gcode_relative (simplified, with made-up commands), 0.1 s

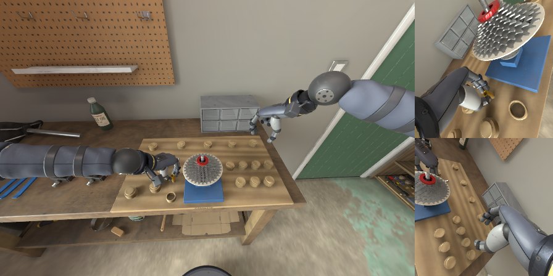R 522 -179 226, 0 0 -100, 76 65 0, 47, tips 15 15 124, 24 78 125, 7 78 125, -10 41 66, -21 39 59. L 458 156 54, 4 -2 -100, -82 57 -5, 11, tips 15 -31 124, 23 -57 125, 6 -57 125, -10 -41 61, -21 -40 55. Base. Camera 134 3 543, 75 3 -66, 3 -100 0

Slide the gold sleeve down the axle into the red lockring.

T1 G91 G1 X0.0 Y0.0 Z0.0 A0.0 B0.0 C0.0 S47.2
T2 G91 G1 X0.1 Y0.0 Z0.9 A0.0 B0.0 C0.0 S0.0
